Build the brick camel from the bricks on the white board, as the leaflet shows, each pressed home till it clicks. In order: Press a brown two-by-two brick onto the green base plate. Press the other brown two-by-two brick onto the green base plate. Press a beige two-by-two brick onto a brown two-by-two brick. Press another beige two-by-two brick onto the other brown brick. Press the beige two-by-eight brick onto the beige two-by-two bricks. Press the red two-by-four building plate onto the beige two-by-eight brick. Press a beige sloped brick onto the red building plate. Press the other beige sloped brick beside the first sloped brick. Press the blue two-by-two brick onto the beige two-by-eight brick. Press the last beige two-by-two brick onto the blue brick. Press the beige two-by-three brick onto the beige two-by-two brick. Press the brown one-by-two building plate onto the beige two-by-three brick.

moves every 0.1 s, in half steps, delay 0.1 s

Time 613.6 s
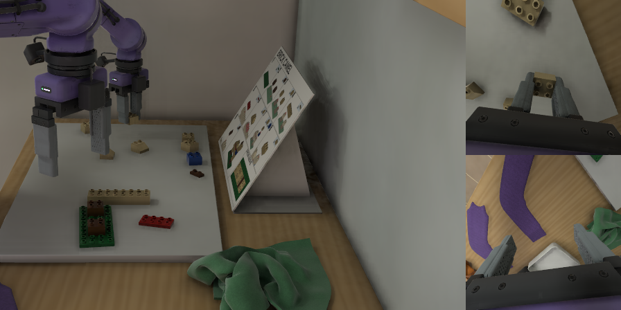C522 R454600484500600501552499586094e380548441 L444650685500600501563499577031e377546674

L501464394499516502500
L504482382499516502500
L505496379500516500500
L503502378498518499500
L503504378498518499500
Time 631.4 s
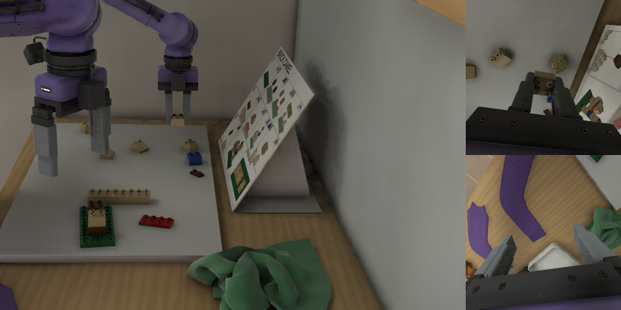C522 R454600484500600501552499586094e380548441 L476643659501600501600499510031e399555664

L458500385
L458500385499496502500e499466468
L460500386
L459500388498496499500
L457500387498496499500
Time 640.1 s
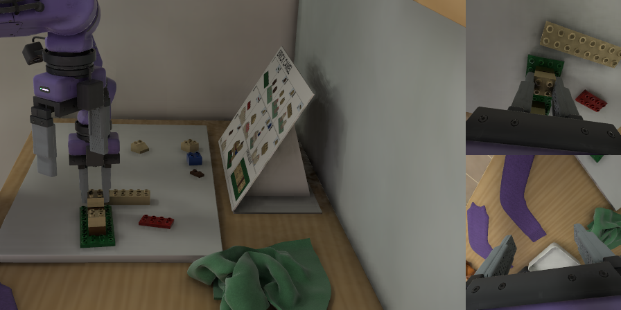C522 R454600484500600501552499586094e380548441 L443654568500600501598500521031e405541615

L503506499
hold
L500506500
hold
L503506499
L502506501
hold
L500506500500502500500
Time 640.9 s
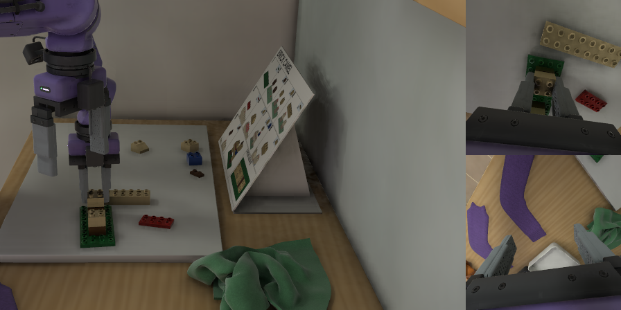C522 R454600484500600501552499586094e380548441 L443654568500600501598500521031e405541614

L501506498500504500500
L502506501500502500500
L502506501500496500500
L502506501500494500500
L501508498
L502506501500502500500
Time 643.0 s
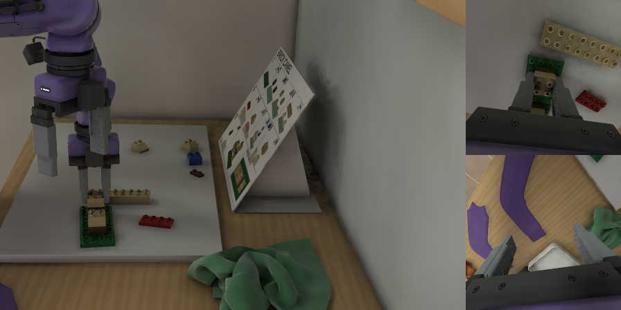C522 R454600484500600502552499586094e380548441 L443654568501600501598499521031e405540614

L502506501500500500500
L502506501499496502500
L502508501500494500500
L502506501500498500500
L503506499500504500500
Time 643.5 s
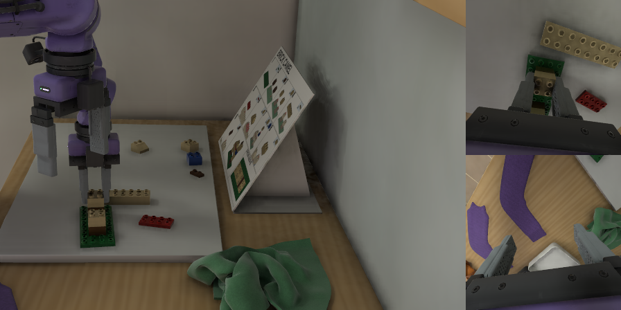C522 R454600484500600501552499586094e380548441 L443654568500600501598499522031e405541614

L502506501500506500500
L500506500500508500500
hold
hold
L499506502500500500500
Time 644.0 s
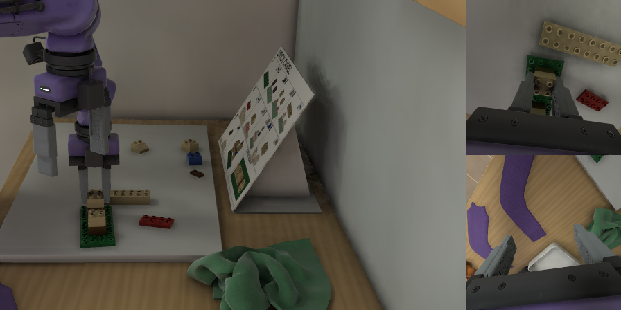C522 R454600484500600501552499586094e380548441 L443654568501600501598499519031e405541614

L500508500
L501506498
L499506497
L496506499
L498506499500496500500
L496508499500492500500
L496506501
L496506501499498502500
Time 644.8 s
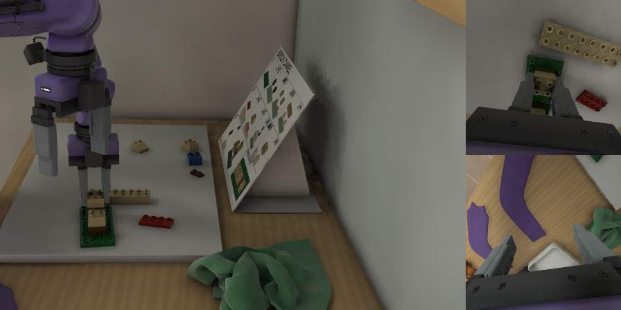C522 R454600484500600501552499586094e380548441 L443654568501600501598499521031e405540614

L498506499499502502500
L500506500499504502500
L500506500499506502500
hold
hold
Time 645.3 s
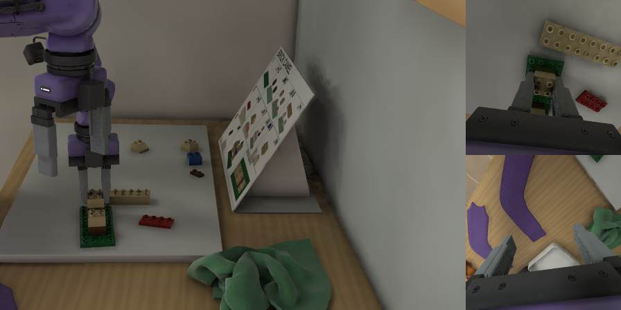C522 R454600484500600501552499586094e380548441 L443654568501600501598499521031e405540614

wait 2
L498508499
L498510499502500501500
hold
L500512500
L499514502500498500500
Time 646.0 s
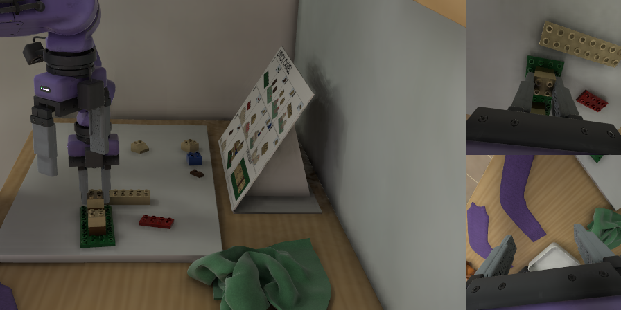C522 R454600484500600501552499586094e380548441 L443655568501600501598499520031e405541614

hold
L499516502
L499518502
L497520501499500502500
hold
L497522501499500504500
L502502501500500500500
hold
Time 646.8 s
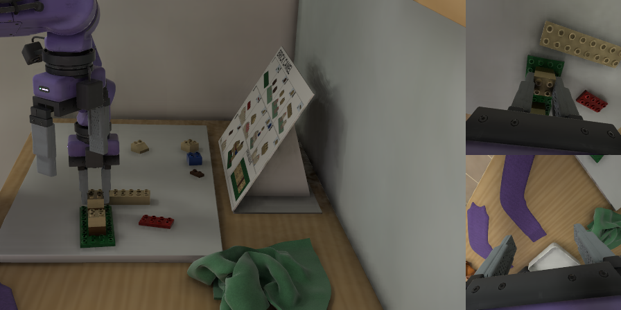C522 R454600484500600501552499586094e380548441 L443655568501600501598499520031e405541614

hold
hold
hold
L502502501500500500515
hold
hold
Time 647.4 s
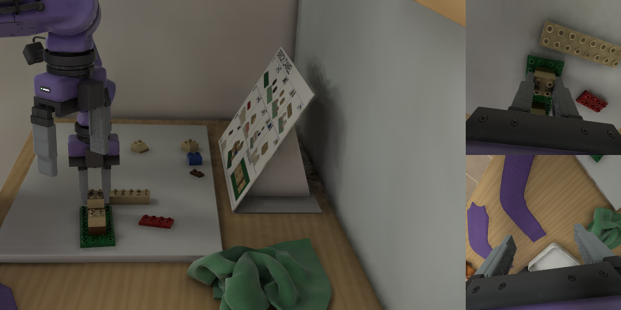C522 R454600484500600501552499586094e380548441 L443655568501600501598499520032e405541614

hold
hold
hold
hold
L500498500
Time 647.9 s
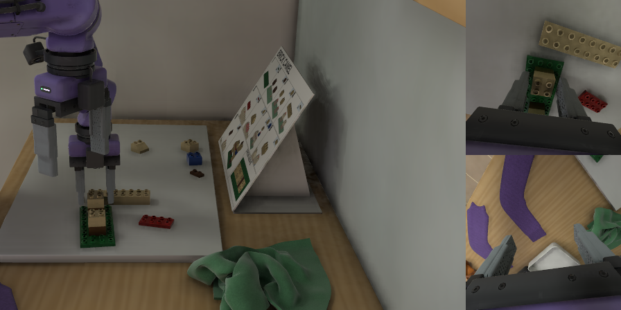C522 R454600484500600501552499586094e380548441 L443655568501600501598499520046e405541614

L500496500
L500492500
L500488500
L500482500
L500478500
L500474500
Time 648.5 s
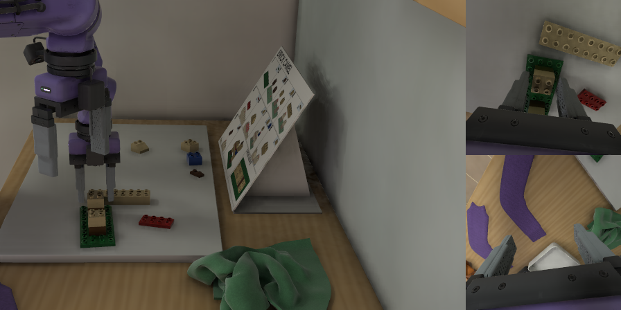C522 R454600484500600501552499586094e380548441 L443653568501600501598499520046e405540614

L500474500
L500472500
L502472501
L503472503500498500500
L504474506500492500500
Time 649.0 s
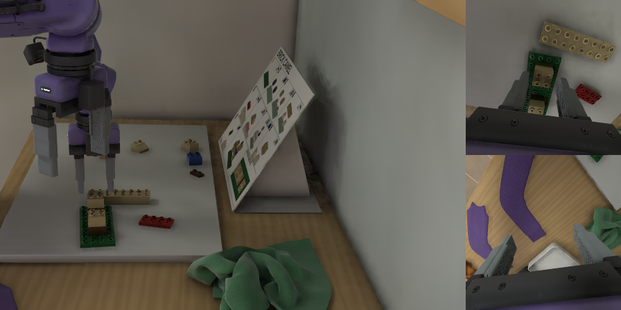C522 R454600484500600501552499586094e380548441 L443648568501600501598499520046e403537616

L504474508500480500500
L505474510500466500500
L506476513500456500500
L507480515500452500500
L510484519500450500500
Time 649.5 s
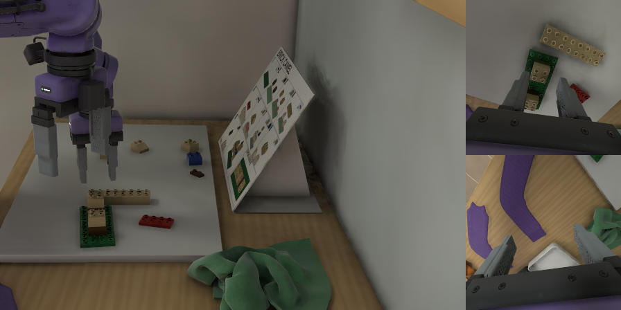C522 R454600484500600501552499586094e380548441 L444643570501600501594499534046e400534617

L512486521499450502500
L513490522500450500500
L515492524500450500500
L513496524500450500500
L515496524500450500500
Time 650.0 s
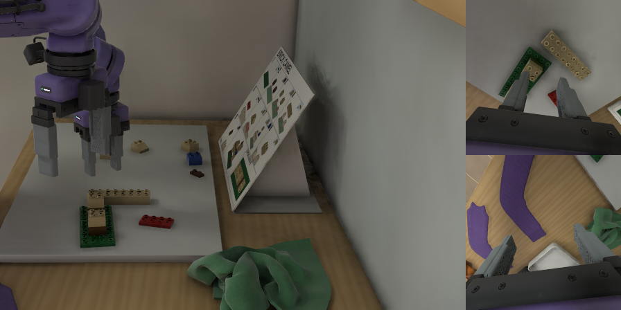C522 R454600484500600501552499586094e380548441 L446640573500600501577499564046e397532615

L513498522500450500500
L515500524500450500500
L513502524500450500500
L514504526500448500500
L515506524500450500500
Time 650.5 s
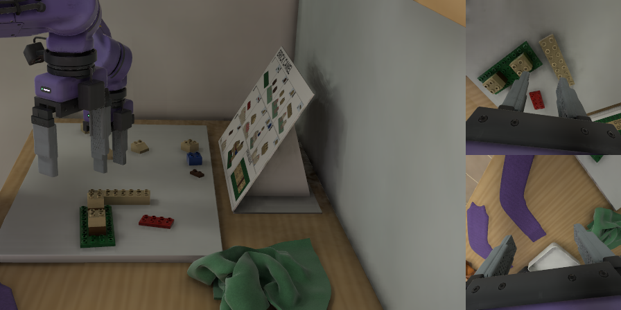C522 R454600484500600501552499586094e380548441 L449640578500600501551500586046e395531613

L515508524500450500500
L513510522499450502500
L512512521500450500500
L510516519500450500500
L507518515500450500500
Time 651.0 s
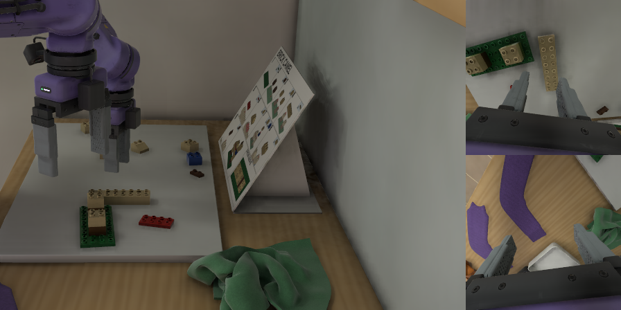C522 R454600484500600501552499586094e380548441 L452642583499600500519500598046e396532611

L506522513500458500500
L507524511500466500500
L505526510
L504526508
L501524504500496500500
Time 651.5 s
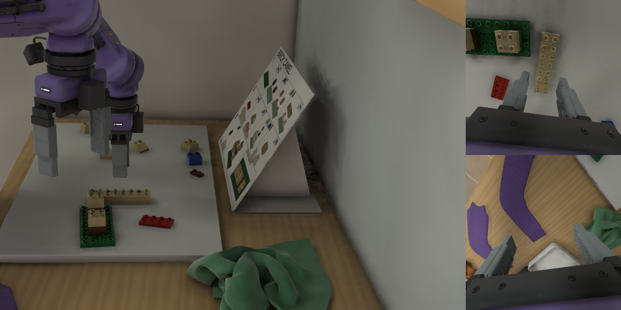C522 R454600484500600501552499586094e380548441 L454646585499600500492500600046e397533607

L500520500
L500514500
L500508500
L500504500
hold
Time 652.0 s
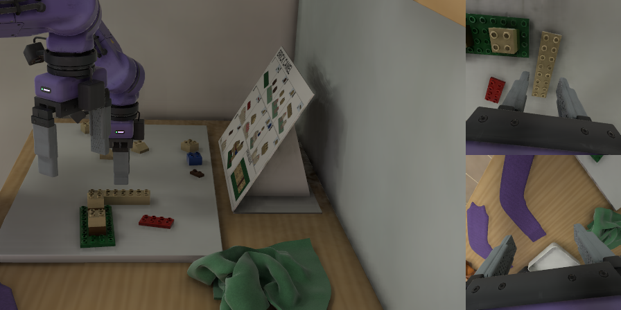C522 R454600484500600501552499586094e380548441 L454650585499600500490500600046e399535607

hold
hold
L500508500
L500518500
L501532503
L501540503
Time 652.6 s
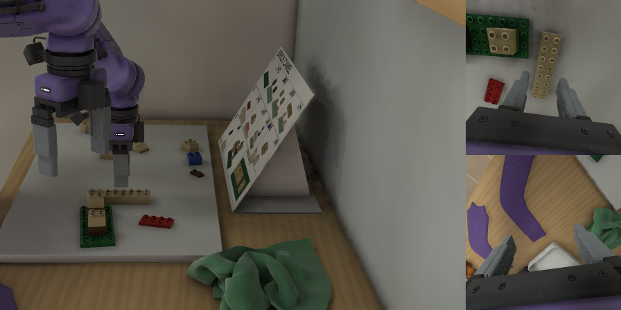C522 R454600484500600501552499586094e380548441 L454651585499600500490500600046e399536606

L501544503
L500544500
L500536500
L498528499
hold
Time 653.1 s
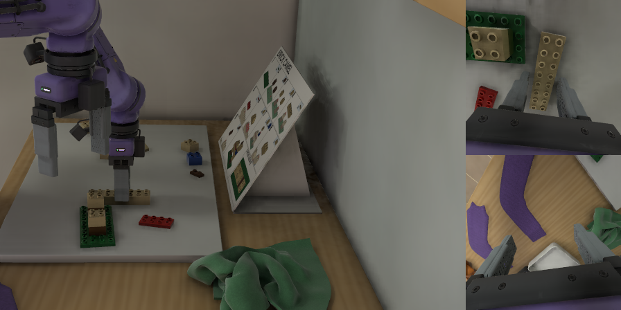C522 R454600484500600501552499586094e380548441 L454659586499600500490500600046e403540605

hold
hold
hold
L500500500500500500460
L500500500500500500460
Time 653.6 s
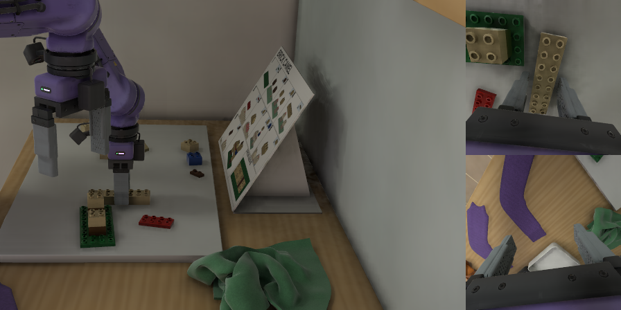C522 R454600484500600501552499586094e380548441 L454661586499600500490500600041e404541605

L500500500500500500469
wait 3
L500498500
L500494500
L500484500
L500476500
L500466500
L500458500500502500500
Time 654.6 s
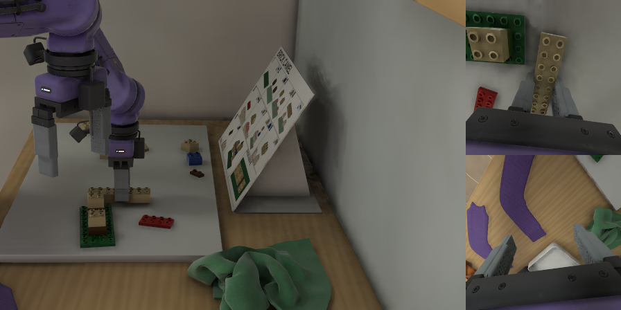C522 R454600484500600501552499586094e380548441 L454659586499600500490500600031e403540605

L500452500500508500500
L500450500500518500500
L500450500500530500500
L500450500500538500500e486478533
L499452497499544502500
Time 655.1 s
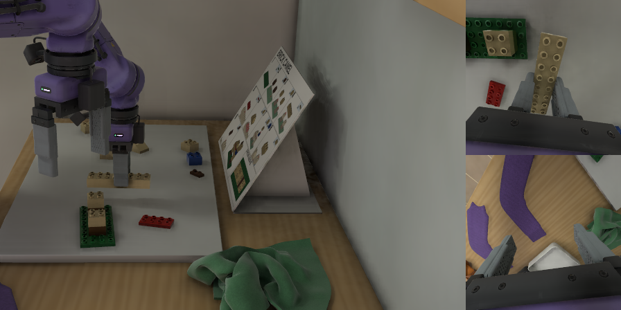C522 R454600484500600502552499586094e380548441 L454650586499600500498500600031e399536607

L499452496501546503500
L499454491502548501500
L497456484500548500500
L494460476500548500500
L490466469500548500500
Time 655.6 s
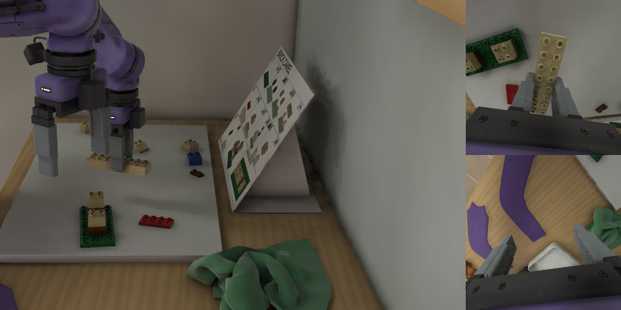C522 R454600484500600501552499586094e380548441 L454641584499600501528500596031e397532613

L486474461500548500500
L486482457500548500500
L483490453500548500500
L483496452500548500500
L483498452500548500500
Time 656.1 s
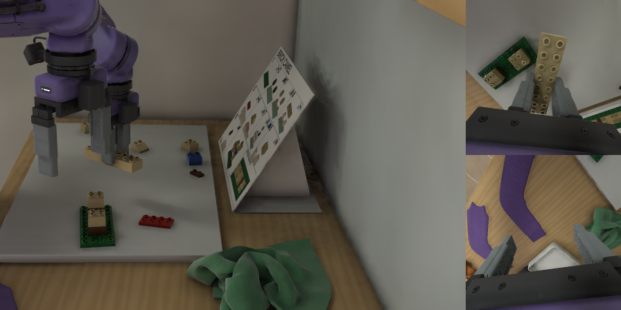C522 R454600484500600501552499586094e380548441 L451636577499600501558500582031e396531615

L483498452500548500500
L485498452500548500500
L485500452500548500500
L485506452498548499500
L484512454498548499500
